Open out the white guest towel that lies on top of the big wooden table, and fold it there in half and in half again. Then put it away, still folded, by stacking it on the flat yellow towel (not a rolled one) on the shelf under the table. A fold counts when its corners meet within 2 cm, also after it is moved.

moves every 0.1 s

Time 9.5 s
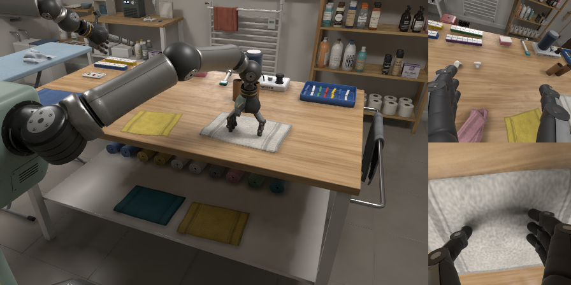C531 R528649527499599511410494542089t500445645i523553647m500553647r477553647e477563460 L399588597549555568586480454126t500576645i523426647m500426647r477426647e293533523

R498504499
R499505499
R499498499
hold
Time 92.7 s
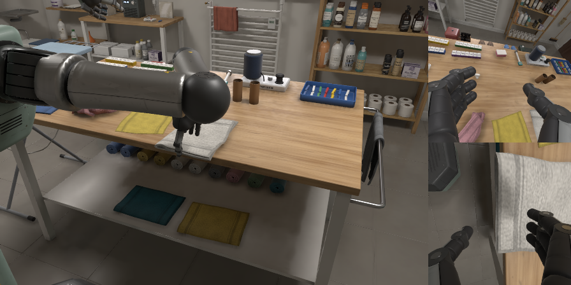C531 R474640491496596529532474591087t500447645i523552647m500552647r477552647e494562399 L398554597548555568587480454076t500548645i523454647m500454647r477454647e293500523

R489499510499502498500e503500521
R491498509499502498500e502499520
R492497508499502497500e502498519
R493497507499502497500e502495518
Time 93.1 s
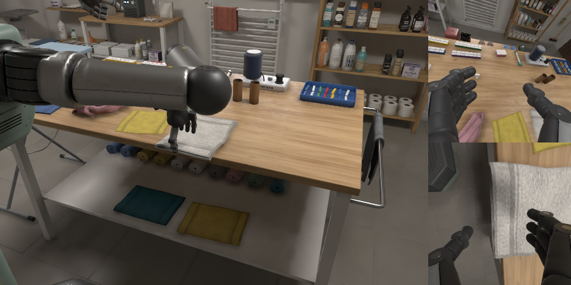C531 R471639496500596527534474591087t500447645i523552647m500552647r477552647e495562407 L398554597549555568587480454076t500548645i523454647m500454647r477454647e293499523

R496496506499502497500e501495517
R497496505499502497500e501495515
R498497504500501497500e500493514
R499496503500501496500e501492511
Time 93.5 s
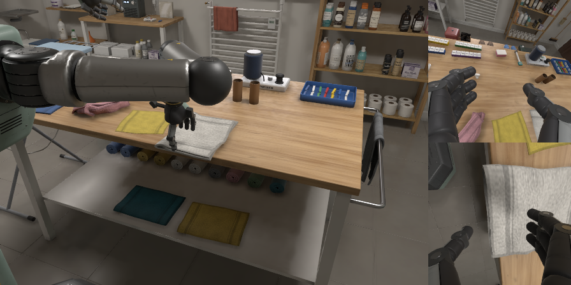C531 R470638498505596526535474590087t500447645i523552647m500552647r477552647e496559413 L398554597549555568587480454076t500548645i523454647m500454647r477454647e293500523

R499495503500501497500e500494511
R499496502500501498500e499495510
R500497501500501498500
R500497501500501498500
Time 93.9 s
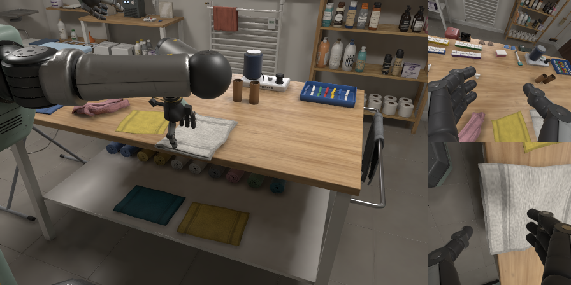C531 R470637499509596526535473590087t500447645i523552647m500552647r477552647e496556416 L398554597549555568587480454076t500548645i523454647m500454647r477454647e293500523

hold
R499498500500500499500
R499499500
hold
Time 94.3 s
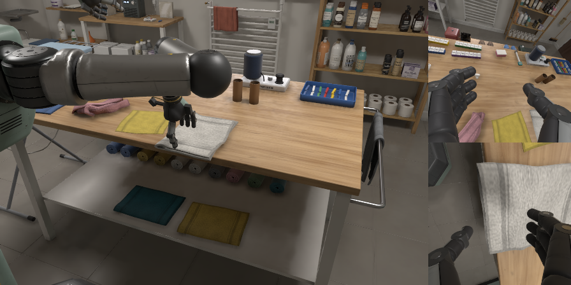C531 R471637499510596526535472589087t500447645i523552647m500552647r477552647e496556417 L398554597549555568587480454076t500548645i523454647m500454647r477454647e293500523

hold
R499503499t500503500
R499508499t500506500i500497500m500497500r500496500
R498510500t500509500i500493500m500493500r500493500
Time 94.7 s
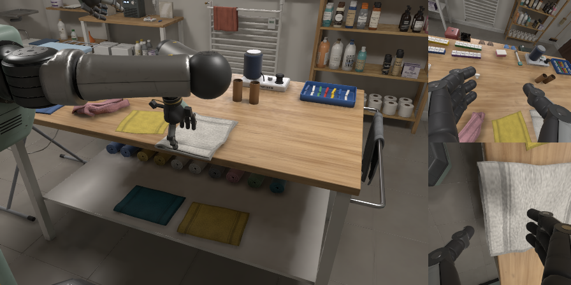C531 R471639499510596526535473590082t500450645i523550647m500550647r477550647e496557417 L398554597549555568587480454076t500548645i523454647m500454647r477454647e293500523

R499509500t500511500i500490500m500490500r500490500
R499509499t500508500i500489500m500489500r500489500
R499510499t500506500i500490500m500490500r500489500
R499509500t500504500i500495500m500495500r500495500
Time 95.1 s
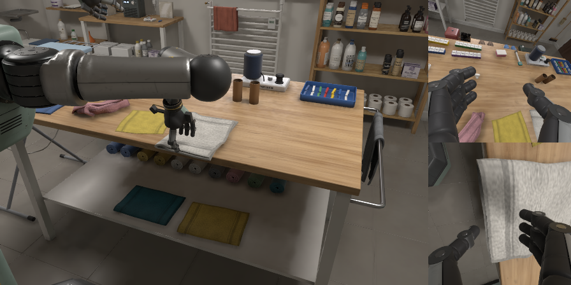C531 R471644499510596526535473589062t500459645i523538647m500538647r477538647e495559417 L398554597549555568587480454076t500548645i523454647m500454647r477454647e293500523

R499509500t500504500i500496500m500496500r500496500
R498509500t500501500i500499500m500499500r500499500
R498508499t500504499i500497499m500497499r500497499
R499504499t500502500i500499500m500499500r500499500
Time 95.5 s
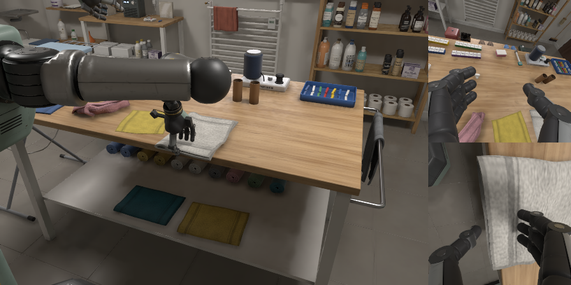C531 R470648499510596525535473590056t500462645i523536647m500536647r477536646e495560418 L398554597549555568587480454076t500548645i523454647m500454647r477454647e293500523

Rt500503500i500498500m500498500r500498500
R499499500t500501500i500500501m500500501r500500501
Ri500500499m500500499
Ri500500499m500501500
hold
Rr500500499
R499499500
Ri500500501m500499500
hold
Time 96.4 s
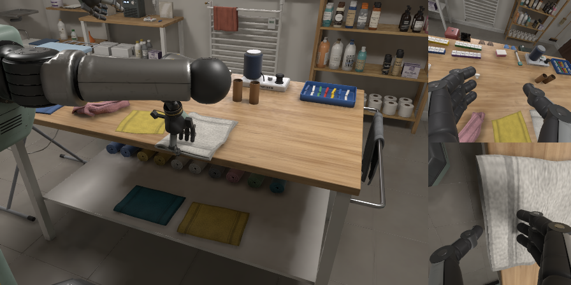C531 R471648500510596526535472589055t500463645i523535647m500536647r477535646e495560418 L398554597549555568587480454076t500548645i523454647m500454647r477454647e293500523

hold
R499500500
R499502500502499499500
R499504500503499498500
R499505500503500499500
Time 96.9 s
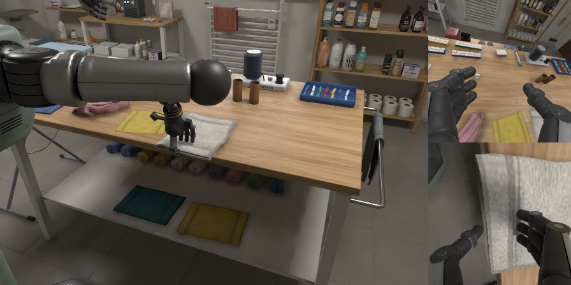C531 R471650500511595528534469589054t500463645i523535647m500535647r477536646e495561417 L398554597549555568587480454076t500548645i523454647m500454647r477454647e293500523

R499504499502500499500e500498500
R499504499
R499503500
R499504499
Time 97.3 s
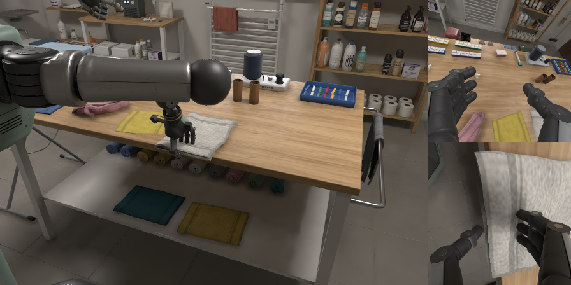C531 R471652500512595530534468589054t500463645i523535647m500535647r477535646e495561417 L398554597549555568587480454076t500548645i523454647m500454647r477454647e293500523

R499499499
hold
Rr500500501
Ri500500499
hold
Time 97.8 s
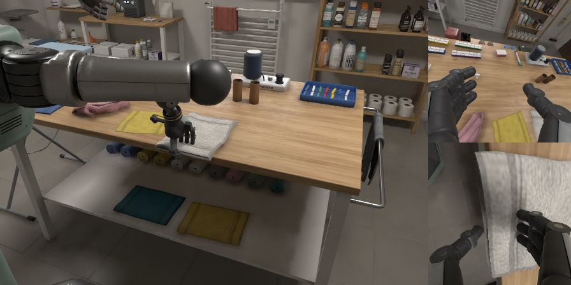C531 R471652500512595530534468589054t500463645i523536646m500536647r477535647e495561417 L398554597549555568587480454076t500548645i523454647m500454647r477454647e293500523

hold
R499499501t500501500m500499500r500499500
R500499502t500504501i500496501m500495500r500495500
R500499502i500495501r500495500
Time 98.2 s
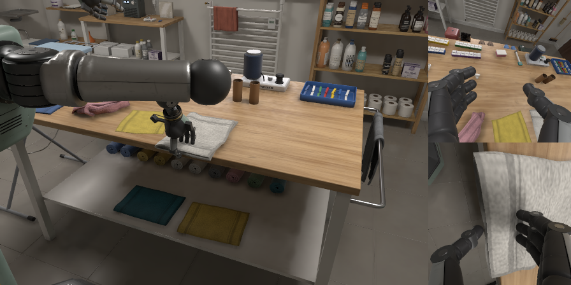C531 R471651501512595530534468589051t500465645i523534646m500534647r477533647e495561417 L398554597549555568587480454076t500548645i523454647m500454647r477454647e293500523

R500499502t500505500m500495500r500495500
R500499502t500505500i500495500m500495500r500494500
R500499502499500501500t500506500i500495500m500494500r500494500
R500497503493500503500t500506500i500495500m500494500r500494500
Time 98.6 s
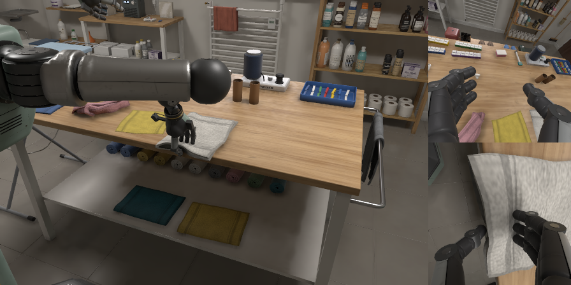C531 R471651502511595528534470589040t500470645i523529647m500528647r477528647e495561418 L398554597549555568587480454076t500548645i523454647m500454647r477454647e293500523

R501496503487500505500t500506500i500495500m500494500r500494500
R501496504484501506500t500506500i500495500m500494500r500494500
R500496503483501506500t500506500i500495500m500494500r500494500e494490540
R500496503484500506500t500506500i500495500m500494500r500494500e491486540 Le502501501
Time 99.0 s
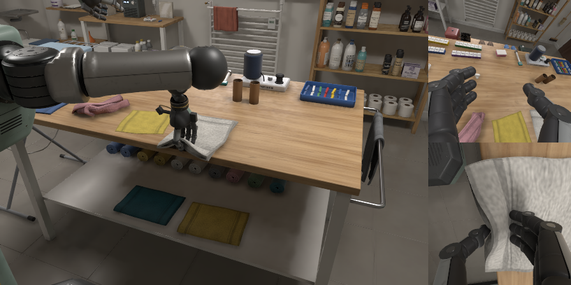C531 R472649504502600506536494593028t500477645i523524647m500523647r477523647e494558431 L398554597548555568587480454076t500548645i523454647m500454647r477454647e293500523

R501497503483500506500t500506500i500495500m500494500r500494500e488486543
R501497503483500506500t500506500i500495500m500494500r500494500e486487543
R501498503483500506500t500506500i500495500m500494500r500494500e483488544
R502498504483500506500t500506500i500495500m500493500r500494500e479490546
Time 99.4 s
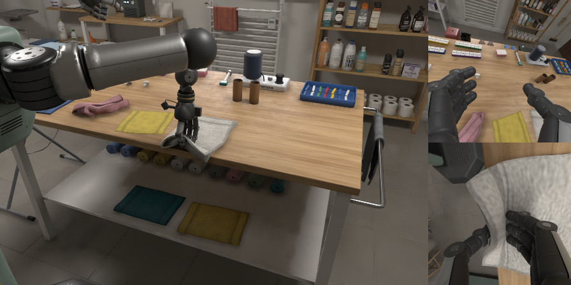C531 R472648505493598481535520591016t500483645i523518647m500517647r477516647e488552448 L398554597549555568587480454076t500548645i523454647m500454647r477454647e293500523

R501499504484500506500t500506499i500495500m500493499r500494499e474491548
R501499503484500506500t500506499i500495500m500493499r500494499e467491551
R501499504485500505500t500506499i500495500m500494499r500494499e461492552
R501498505491500503500t500506500i500495500m500494500r500495500e470497537
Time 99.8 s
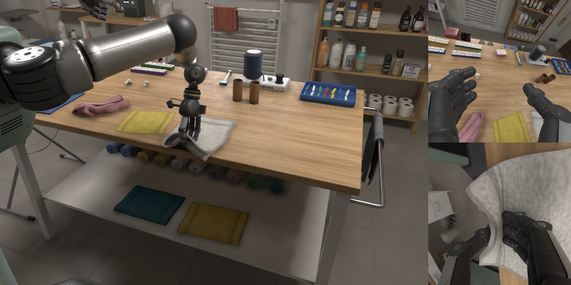C531 R473648507485590460532543584008t500486646i523512646m500511647r477510646e475547469 L398554597549555568587480454076t500548645i523454647m500454647r477454647e293500523

R501499503t500501499i500495500r500496500e485499517
Ri500495500m500493499r500496500
Ri500494500m500492499r500495500
Ri500494500r500495500
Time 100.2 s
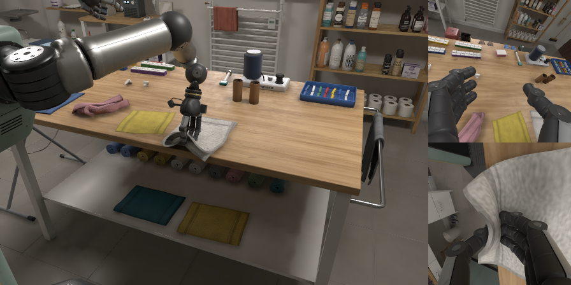C531 R473648507484590459532544584007t500483646i523508647m500508648r477506647e472547472 L398554597549555568587480454076t500548645i523454647m500454647r477454647e293500523

Ri500494500m500497499r500495500
Rt500504499i500493500r500495500
Rt500507497i500497498m500495498r500498499
Rt500510496i500496497m500493498r500497498
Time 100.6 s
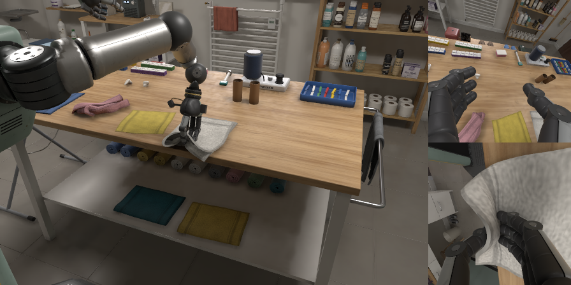C531 R473648507484590459532544584007t500482646i523505648m500507648r477503647e472547472 L398554597549555568587480454076t500548645i523454647m500454647r477454647e293500523

Rt500514495i500495496m500491497r500496497
R499500498
Ri500495498
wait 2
R498498497m500492497
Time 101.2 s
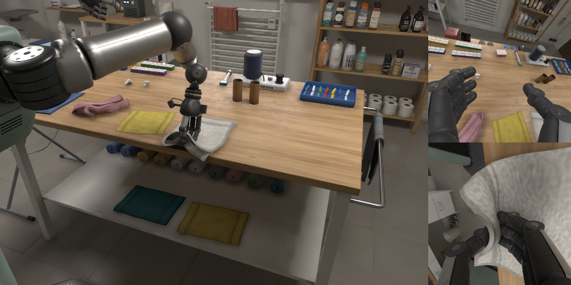C531 R473648507484590459532544584006t500483646i523505647m500507648r477502646e472547472 L398554597549555568587480454076t500548645i523454647m500454647r477454647e293500523

R498498496t500505498i500503500m500500499r500505501
R498498496501501499500t500490499i500519501m500515500r500516501
R498499495503500498500t500478499i500532500m500528499r500529501e506494492
R498499495506500498500t500476499i500527500r500532500
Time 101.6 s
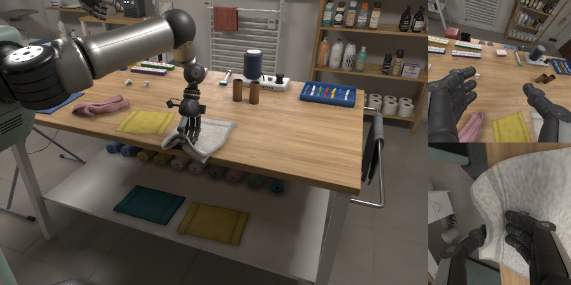C531 R473648506486591462533540585032t500472646i523522647m500521647r477520647e474545469 L398554597549555568587480454076t500548645i523454647m500454647r477454647e293500523

R498499495508500497500i500525499m500523499
R498501495508500497500t500491499i500521499m500523498r500520499
R498502496508500497500i500519499m500519499r500516500
R498502497509500497500t500499500i500515499m500516499r500514500
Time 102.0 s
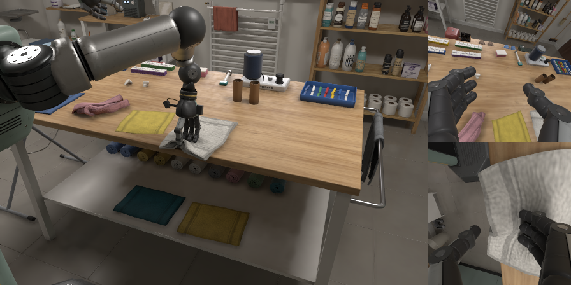C531 R472647504490596475535527590065t500459645i523541645m500542645r477539646e482542459 L398554597549555568587480454076t500548645i523454647m500454647r477454647e293500523

R498503496509500497500i500512500
R498503495507500497500i500508500
R498502496506500497500i500504501m500504500
R498502497505500498500i500501501m500501501r500503501
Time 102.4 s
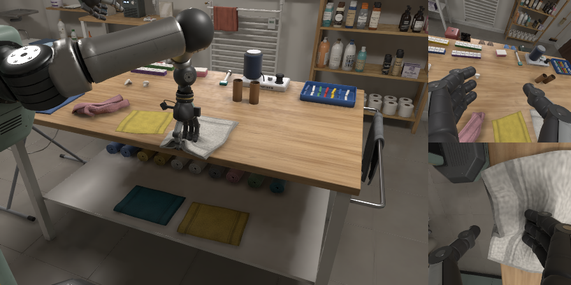C531 R472647503495599486536515592071t500459645i523547645m500548645r477545646e486542449 L398554597549555568587480454076t500548645i523454647m500454647r477454647e293500523

R498502496505500499500i500499502m500498502r500501501
R498502496505500498500i500497501m500496502r500499501
R497501495504500498500i500495501m500494501r500498500
R497502494506500498500i500494501m500493501r500496501
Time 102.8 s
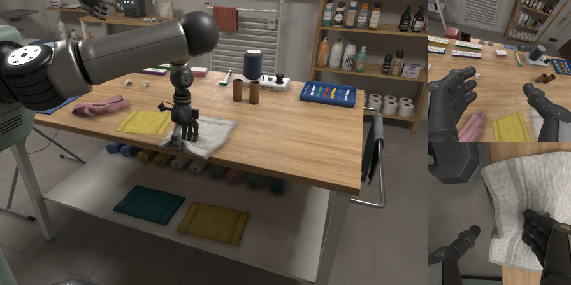C531 R471648502498600494536507593069t500459645i523545647m500545647r477544647e489542443 L398554597549555568587480454076t500548645i523454647m500454647r477454647e293500523

R497503494509500497500i500494500m500493500r500496500
R497504494511499496500i500494500m500494500r500496500e509514476
R497504494513499495500i500495500m500495500r500496500e510519470
R497505494515500494500i500496500m500496500
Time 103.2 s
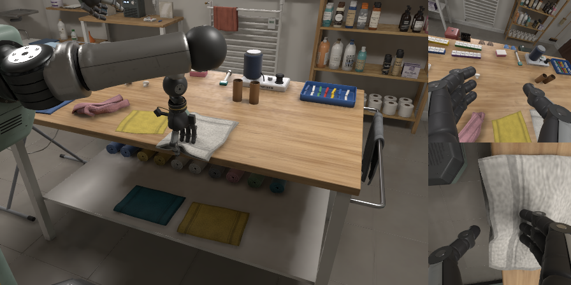C531 R471650500505599512535487593063t500459645i523539647m500539647r477540647e493547431 L398554597549555568587480454076t500548645i523454647m500454647r477454647e293499523

R497505495515500494500r500497500
R497506496515500494500
R497505497514500495500m500498500
R497503496508500497500
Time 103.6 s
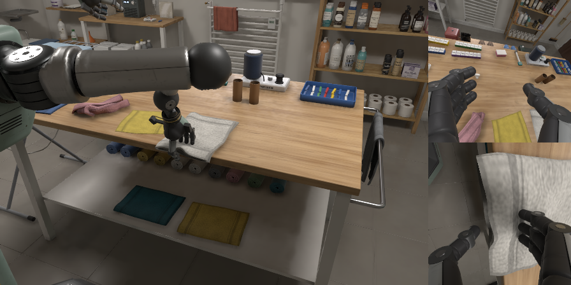C531 R470652499513594533534465587061t500459645i523538647m500538647r477539647e495553418 L398554597549555568587480454076t500548645i523454647m500454647r477454647e293500523

R498501497503500499500m500499500e501509492
hold
R499500499
hold
Ri500499500m500500499
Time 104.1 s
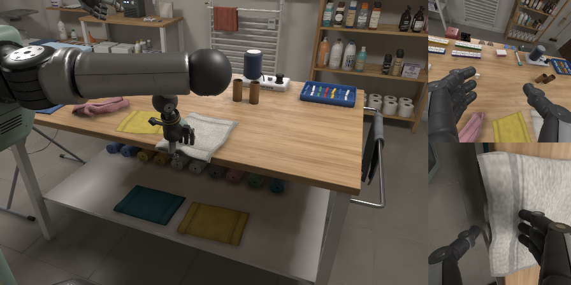C531 R470652498513593534534464587061t500459645i523538647m500538647r477538647e496555415 L398554597549555568587480454076t500548645i523454647m500454647r477454647e293500523

Rm500499500
R499501500504500498500t500504500i500496500m500496500r500496500
R499504501511500496500t500507500i500495500m500495500r500495500
R499505501515500494500t500510500i500495500m500495500r500495500
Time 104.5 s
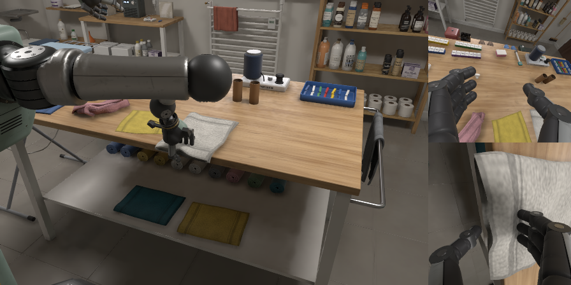C531 R470653499517588544532453582055t500462645i523536647m500535647r477536647e496557411 L398554597549555568587480454076t500548645i523454647m500454647r477454647e293500523

R499503501515500494500t500505500i500495500m500495500r500495500
R500502502512499496500t500505500i500495500m500495500r500495500
R500501502508499497500t500504500i500495500m500495500r500495500
R500499502504500498500i500499500m500499500r500499500
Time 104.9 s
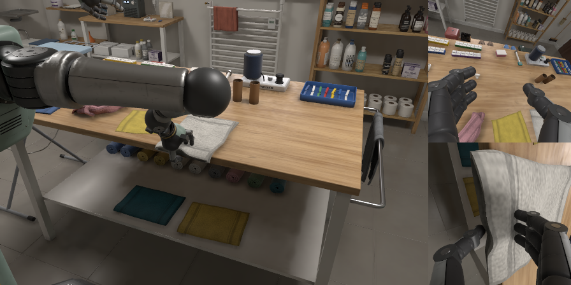C531 R471654500522580556528439574045t500468645i523531647m500531647r477531647e495561402 L398554597549555568587480454076t500548645i523454647m500454647r477454647e293500523

R500498502t500507498i500497499m500497499r500497499
R500498502t500510498i500495499m500495499r500495499
Ri500495499
Rt500505499
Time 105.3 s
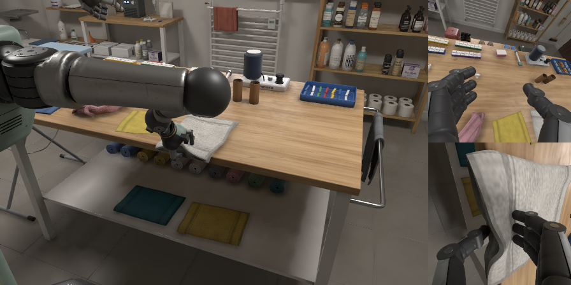C531 R471654501522579557528439574033t500476644i523528646m500527646r477528646e495561402 L398554597549555568587480454076t500548645i523454647m500454647r477454647e293500523

Rt500502500i500497500m500497500r500497500
Rt500500501
Rt500499501r500498500
Rm500499500
Rt500497500i500499500m500500501r500500501
R498500498t500493500i500504500m500504500r500504500
R498501497t500488500i500508500m500508500r500508500
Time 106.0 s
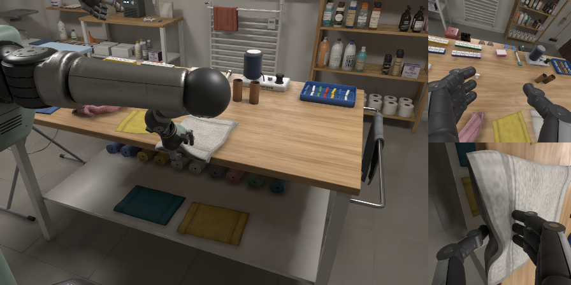C531 R471654501522579557528439574038t500473644i523529646m500528646r477529647e495561401 L398554597549555568587480454076t500548645i523454647m500454647r477454647e293500523

R498502497t500488501i500508500m500509500r500508500
R498501497501500500500i500507500m500508500r500507500
R498501498502500499500i500505500m500506500r500505500
R498502498503500499500t500498500i500502500m500503500r500502500
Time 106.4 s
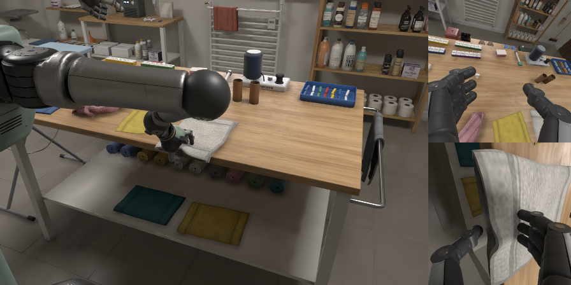C531 R470655500523578558528437573056t500463645i523537646m500537646r477537646e494561400 L398554597549555568587480454076t500548645i523454647m500454647r477454647e293500523

R498503498504500498500i500500501m500500501
R499502498505500498500i500499500m500499500r500499500
R499501499505500498500
R499501500504500498500m500498500r500498500
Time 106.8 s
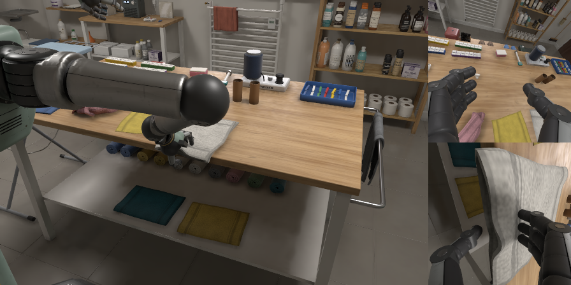C531 R470656499525573563526432568057t500462645i523537647m500537647r477537647e494563398 L398554597549555568587480454076t500548645i523454647m500454647r477454647e293500523

Ri500498500
Rr500498500
R499499499m500498500r500498500
hold
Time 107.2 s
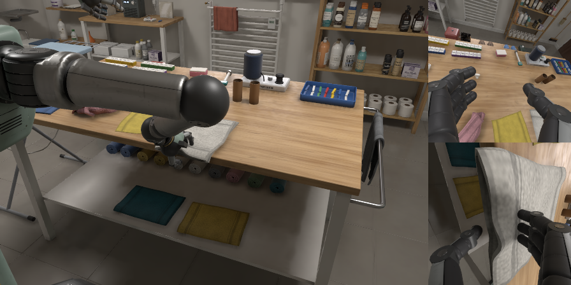C531 R470656499525572564526431568056t500462645i523536647m500536647r477537647e494563397 L398554597549555568587480454076t500548645i523454647m500454647r477454647e293500523

R499500500502500500500t500504500i500496500m500496500r500496500
R499500502505500498500t500505500i500495500m500495500r500495500e499506498
R500499502506500497500t500501500i500499500m500499500r500499500
R500499501505500498500t500505499i500497499m500497499r500497499
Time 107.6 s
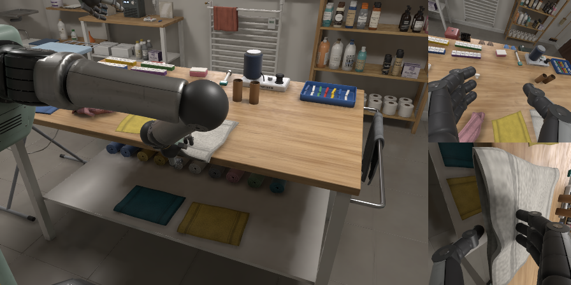C531 R471656500527568569524426563051t500465645i523534647m500534647r477534647e493565396 L398554597549555568587480454076t500548645i523454647m500454647r477454647e293499523

R500499501t500502500i500498500m500498500r500498500
R500499501i500499500m500499500r500499500
Rt500505499i500497500m500497500r500497500
Rt500501500i500500501m500499500r500500501
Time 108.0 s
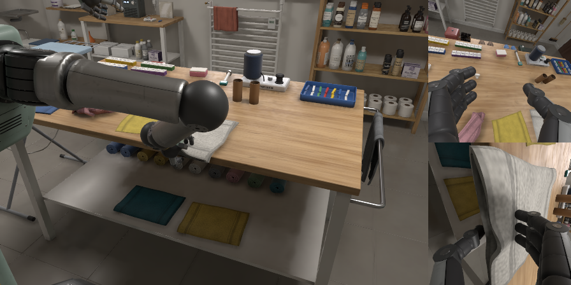C531 R471655501527566570524425562045t500469645i523532646m500532647r477532646e493565396 L398554597549555568587480454076t500548645i523454647m500454647r477454647e293500523

Rt500499500i500498500m500499500r500498500
Rm500499500
hold
Rt500499500
R499498500t500503500i500497500m500497500r500497500
R499497500498500500500t500506500i500494500m500494500r500494500
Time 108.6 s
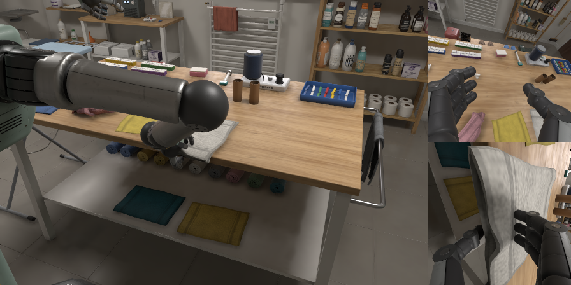C531 R471655501527567569524426562044t500468645i523530647m500530647r477530647e493565396 L398554597549555568587480454076t500548645i523454647m500454647r477454647e293499523

R499496501496500501500t500506500r500491500
R499495501493500503500i500495500m500495500r500495500
R498495501490499504500t500499500i500495500m500495500r500495500
R499495501487500505500t500499500i500495500m500495500r500495500
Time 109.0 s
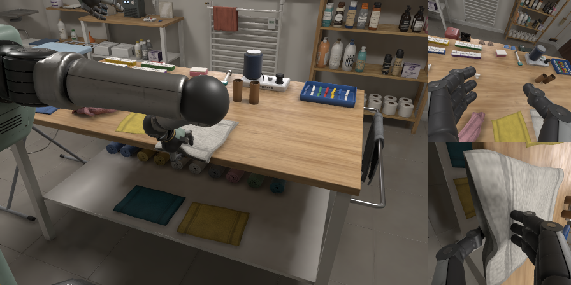C531 R471653501523575561527434570035t500472645i523525647m500525647r477525647e494563398 L398554597549555568587480454076t500548645i523454647m500454647r477454647e293499523

R500494501485500506500t500502500i500499500m500499500r500498500
R501494500483500506500t500507499i500498499m500498499r500498499
R501494500481500506500t500510498i500497499m500497499r500496499
R501494500481500506500t500509498i500496499m500496499
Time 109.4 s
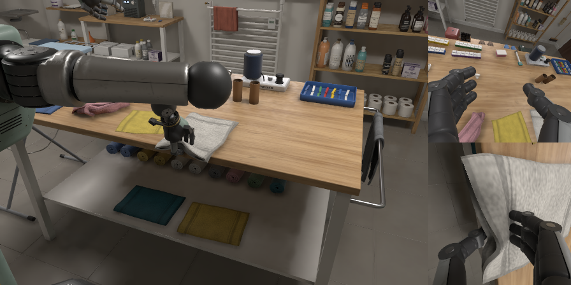C531 R471651502515590541532457584027t500478644i523523646m500522646r477522646e495560410 L398554597548555568587480454076t500548645i523454647m500454647r477454647e293499523

R500495500481501506500t500507498i500496499m500496499r500495499
R500495500482501506500t500503500m500498500
R500496500485500506500i500497500m500498500
R499497500491500503500t500502500i500497500m500497500r500497500
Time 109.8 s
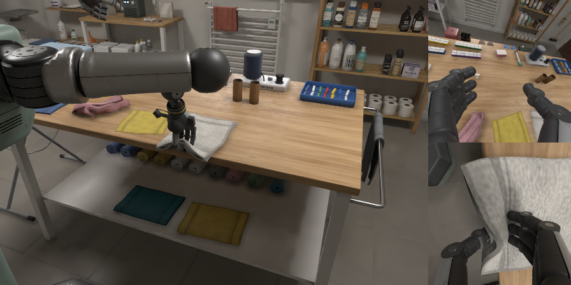C531 R472650502507598518535480591020t500482643i523520646m500520646r477520646e495557424 L398554597549555568587480454076t500548645i523454647m500454647r477454647e293499523

Rt500501500m500498500
Rt500500501
Rt500499501i500499500
R499500499
hold
